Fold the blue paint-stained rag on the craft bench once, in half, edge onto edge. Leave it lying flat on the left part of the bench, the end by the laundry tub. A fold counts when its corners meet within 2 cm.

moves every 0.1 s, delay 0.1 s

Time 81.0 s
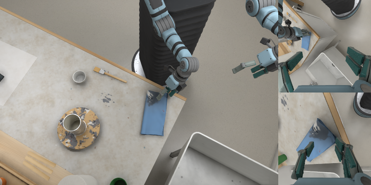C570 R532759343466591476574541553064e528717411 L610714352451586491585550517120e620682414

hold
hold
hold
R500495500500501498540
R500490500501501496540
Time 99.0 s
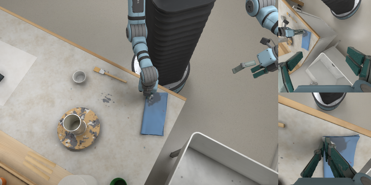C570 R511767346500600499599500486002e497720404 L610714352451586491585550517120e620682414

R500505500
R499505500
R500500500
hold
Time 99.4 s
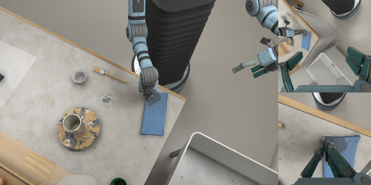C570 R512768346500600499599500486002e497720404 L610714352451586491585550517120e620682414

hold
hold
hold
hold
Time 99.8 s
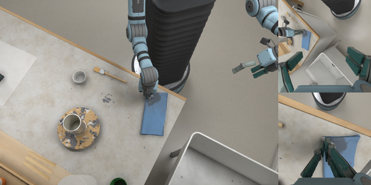C570 R512768346500600499599500486002e497720404 L610714352451586491585550517120e620682414

R499495499
R499489499
R499486498
R499487496
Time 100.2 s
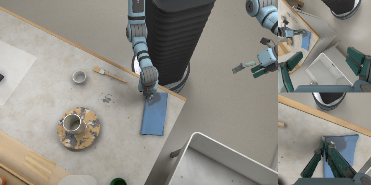C570 R511766346500600499599500486002e497719403 L610714352451586491585550517120e620682414

R498489491
R497490486500499500500
R496492480
R496495476500499500500
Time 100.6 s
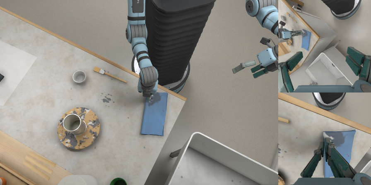C570 R511761342500600499599500486002e497716400 L610714352451586491585550517120e620683414

R496498475
R497500475
R497502475
R497503477
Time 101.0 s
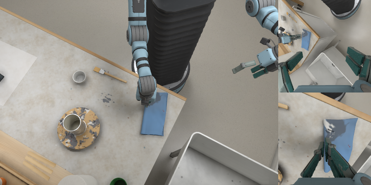C570 R509760332500600501599500487002e499707391 L610714352451587491585550517120e620683414

R498502485
hold
hold
hold
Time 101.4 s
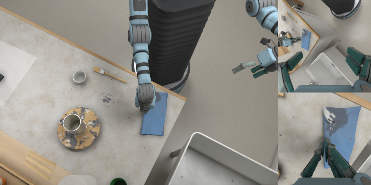C570 R508761326500600500599500487002e501699385 L610714352451586491585550517120e620683414

hold
R501502500
R502505500
R502506500
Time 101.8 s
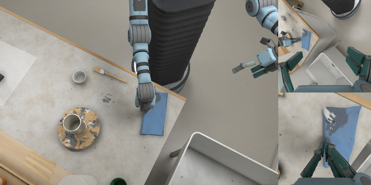C570 R508761326500600499599500487002e501699386 L610714352451586491585550517120e620682414

R501506500
R501506500
R500506500
R500505500
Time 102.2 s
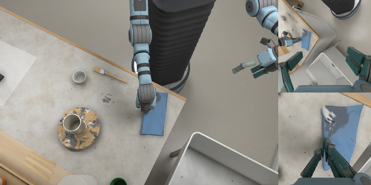C570 R509764326500600500599500487002e502699385 L610714352451586491585550517120e620682414

R500506499
R501506500
R501505500
R500505500
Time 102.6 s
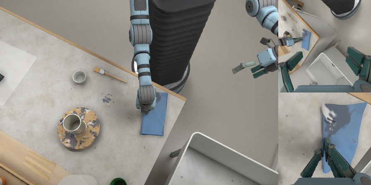C570 R509767326500600499599500487002e502698385 L610714352451586491585550517120e620683414

R500505500
R500504500
R500500500
hold
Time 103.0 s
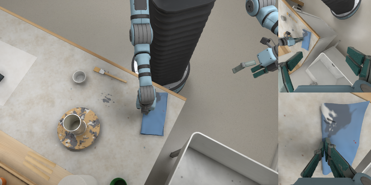C570 R509768326500600499599500487001e503696384 L610714352451586491585550517120e620682414

hold
hold
hold
hold
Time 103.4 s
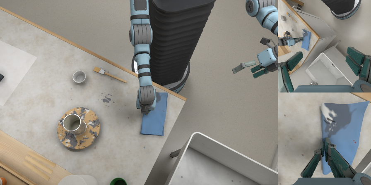C570 R509768326500600499599500487002e502697384 L610714352451586491585550517120e620682414

R499495499498500501500
R499489499496500501500
R499487499494500501500
R499487499493500501500
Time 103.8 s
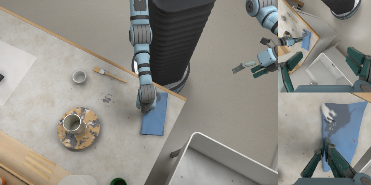C570 R509766326499600496599501487002e502701387 L610714352451586491585550517120e620682414

R499489496492500501500
R499491491491500501500
R499491483489500502500
R498492476488500502500
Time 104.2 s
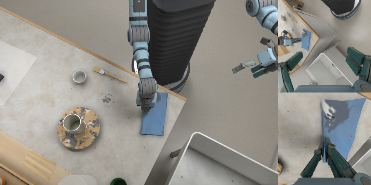C570 R509761324498599485599500487002e500707391 L610714352451586491585550517120e620682414

R498494473487500502500
R497497473487500502500
R497499475488500501500
R497500477489499501500
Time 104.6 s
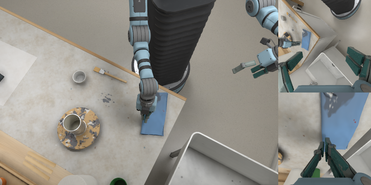C570 R508759313495595469599501487002e501706390 L610714352451586491585550517120e620683414

R498502477490499501500
R498504477491500502500
R499502485494500501500
hold
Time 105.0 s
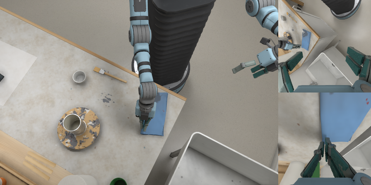C570 R507760304494590457599500487002e502702388 L610714352451586491585550517120e620683414

R500500499498500500500
R500500500
hold
hold
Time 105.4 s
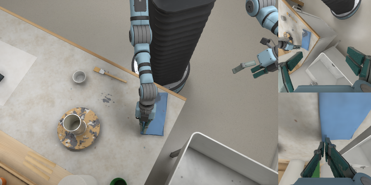C570 R507760302494589454599500487002e502702388 L610714352451586491585550517120e620682414

R500502500
R500504500
R500505500
R500505500
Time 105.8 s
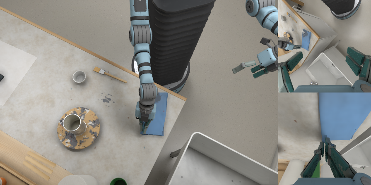C570 R507761302494589454599500487002e502702388 L610714352451586491585550517120e620682414

R500505501
R500506501
R500506500
R500506500
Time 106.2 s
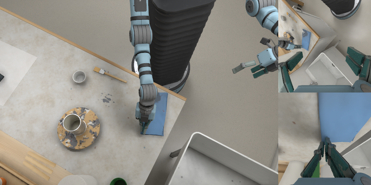C570 R507763302494589454599500487002e502702387 L610714352451586491585550517120e620682414

R500506500
R500506501
R500506500
R500506501
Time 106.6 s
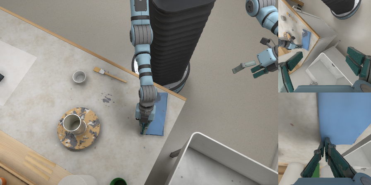C570 R507766302494589454599500487002e503700387 L610714352451586491585550517120e620683414

R500500500
hold
hold
hold
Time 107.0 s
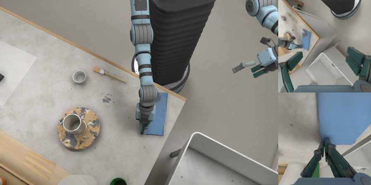C570 R507766302494589454599500487002e503700386 L610714352451586491585550517120e620683414

hold
hold
R500499501
R500492502
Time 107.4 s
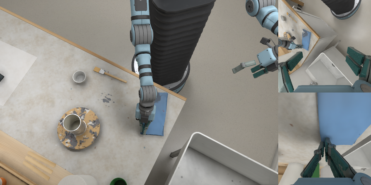C570 R507766302494589454599500487002e503700386 L610714352451586491585550517120e620682414

R499485504
R499483505
R500485505
R500486505
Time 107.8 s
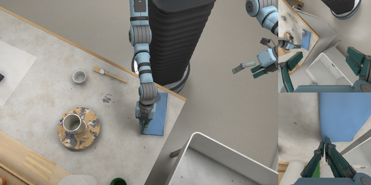C570 R507761304494589454599500487002e501705389 L610714352451586491585550517120e620682414

R500487506
R500491504
hold
hold
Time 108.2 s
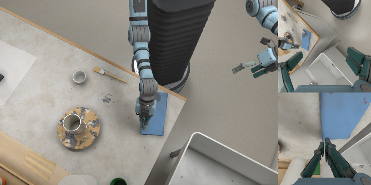C570 R507756306494588454599500487002e500707391 L610714352451586491585550517120e620682414

hold
R500492506500500500540
R501485512500499501540
R501480518499499501540
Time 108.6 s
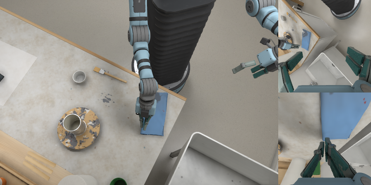C570 R507755306494589454599500487002e500708392 L610714352451586491585550517120e620682414

R501479522499499501540
R501479526499498502540
R502481528499498502540
R502483529499498502540
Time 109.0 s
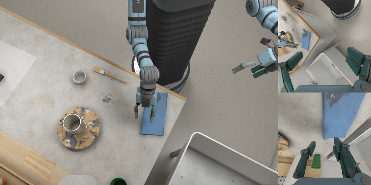C570 R508747315493587452599502489064e498715398 L610714352450586491585550517120e620682414

R502484529499498502540
R502486529499497502500
R502488530499497502500
R503489532498498502500
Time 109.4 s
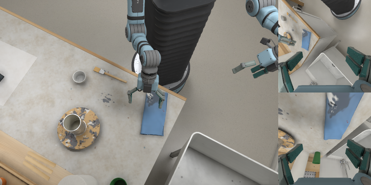C570 R508739327493585448600504493119e496721406 L610714352450586491585550517120e620682414

R504489533498498501500
R503490535498497501500
R503491537498496502500
R503493537497497502500
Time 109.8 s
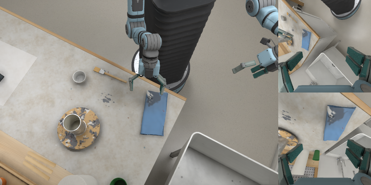C570 R509735341494583444600505497119e496727415 L610714352450586491585550517120e620682414

R504494534497497501500
R502496523
R501499509
R500501501
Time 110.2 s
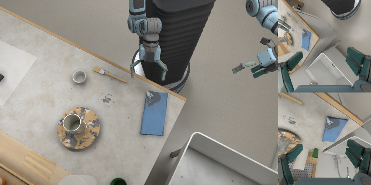C570 R510732354496580440600507501119e498731425 L610714352451586491585550517120e620682414

hold
hold
hold
hold
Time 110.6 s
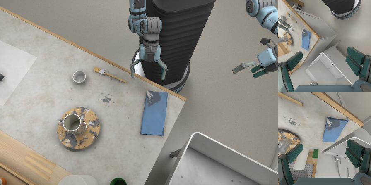C570 R510732354495580441600507501119e498731425 L610714352451586491585550517120e620682414

hold
hold
hold
hold
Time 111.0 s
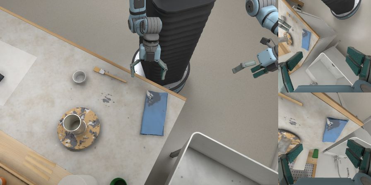C570 R510732354495580441600507501119e498731425 L610714352451586491585550517120e620682414

hold
hold
hold
hold
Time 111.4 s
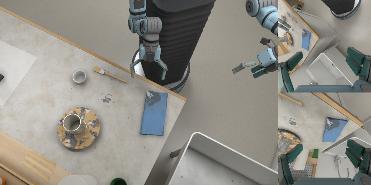C570 R510732354495580441600507501119e498731425 L610714352451586491585550517120e620682414

hold
hold
hold
hold
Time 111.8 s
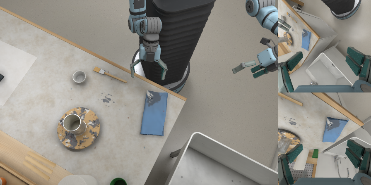C570 R510732354495580441600507501119e498731425 L610714352451586491585550517120e620682414

done
